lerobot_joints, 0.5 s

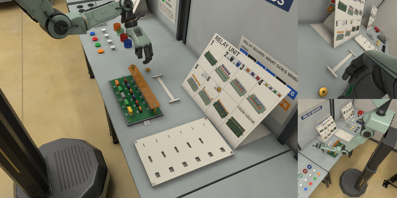R joints -17 20 71 -37 -95 94, 614 36 101, -1 0 -100, 19 -98 0, 38, tips 20 27 149, 31 85 150, 8 84 150, -14 48 80. Torso joints 813. Base. Camera 228 -876 784, 30 64 -71, 91 -42 -1
{"j1.pos": -17.2, "j2.pos": 20.2, "j3.pos": 71.2, "j4.pos": -36.9, "j5.pos": -95.5, "j6.pos": 93.9, "grip.pos": 33, "thumb_x.pos": 19.5, "thumb_y.pos": 27.1, "thumb_z.pos": 149.1, "index_x.pos": 31.1, "index_y.pos": 84.6, "index_z.pos": 150.2, "middle_x.pos": 8.0, "middle_y.pos": 84.3, "middle_z.pos": 149.6, "ring_x.pos": -13.6, "ring_y.pos": 48.2, "ring_z.pos": 79.5, "t1.pos": 813.2, "forward.pos": 0.0, "left.pos": 0.0, "turn_left.pos": 0.0}

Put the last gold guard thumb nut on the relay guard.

{"j1.pos": -16.6, "j2.pos": 22.0, "j3.pos": 60.7, "j4.pos": -37.1, "j5.pos": -80.7, "j6.pos": 90.2, "grip.pos": 33, "thumb_x.pos": 19.3, "thumb_y.pos": 26.9, "thumb_z.pos": 149.1, "index_x.pos": 31.1, "index_y.pos": 84.8, "index_z.pos": 150.2, "middle_x.pos": 8.0, "middle_y.pos": 84.5, "middle_z.pos": 149.1, "ring_x.pos": -13.6, "ring_y.pos": 48.2, "ring_z.pos": 79.6, "t1.pos": 813.2, "forward.pos": 0.0, "left.pos": 0.0, "turn_left.pos": 0.0}
